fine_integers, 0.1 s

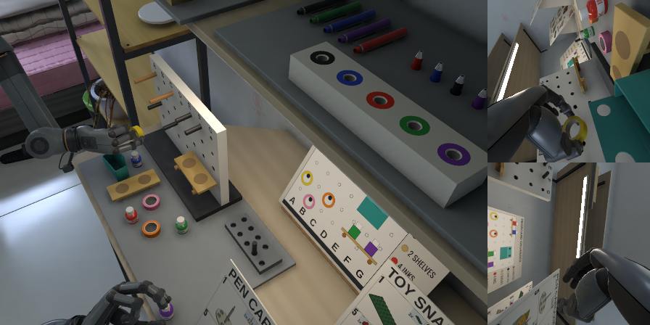R 488 -360 179, 79 -61 -1, 40 50 77, 27, tips 17 25 123, 26 69 125, 6 68 125, -13 40 67. L 585 161 139, 92 33 -22, -38 89 -26, 24, tips 18 -17 124, 26 -71 125, 6 -45 63, -14 -43 57. Camera 476 -727 921, 30 62 -73, 90 -44 0
48822,-35951,17901,10990,11441,1687,2675,1681,2530,12309,2551,6889,12475,560,6821,12468,-1309,4003,6659,58490,16065,13923,-5419,17054,568,2420,1754,-1729,12357,2571,-7101,12476,560,-4497,6337,-1357,-4297,5652

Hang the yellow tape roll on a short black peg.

48831,-35987,17906,10995,11435,1681,2660,1689,2450,12308,2557,6920,12475,560,6824,12479,-1325,4016,6638,59168,19210,14333,-3690,16650,596,886,2006,-3150,12146,2472,-5802,12155,560,-4505,6339,-1349,-4306,5655
